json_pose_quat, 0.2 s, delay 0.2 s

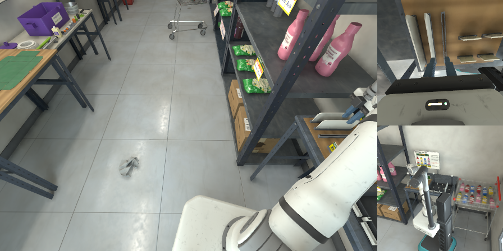R 623 -365 1002, -1 0 -100, -97 -26 1, 24. Base. Camera -4 170 1554, 59 16 -79, 27 -96 0
{"arm": {"position": [0.623, -0.365, 1.002], "rotation": [0.002, 0.793, -0.609, -0.002], "gripper": 0.024}, "base": [0.000, 0.000, 0.000]}

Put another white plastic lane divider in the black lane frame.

{"arm": {"position": [0.649, -0.358, 0.979], "rotation": [0.000, 0.793, -0.609, 0.001]}, "base": [0.000, 0.000, -0.001]}
